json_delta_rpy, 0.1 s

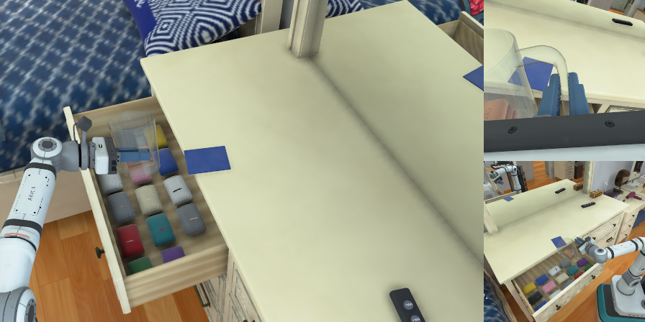R 523 -34 398, 58 -79 -20, -71 -61 33, 9. Camera -161 -495 1310, 63 19 -75, 36 -93 6

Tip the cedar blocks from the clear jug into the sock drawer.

{"arm": {"position": {"x": 0.3, "y": 0.6, "z": -2.3}, "rotation": {"roll": -1.1, "pitch": 0.8, "yaw": -0.1}, "grip": 0.00}}
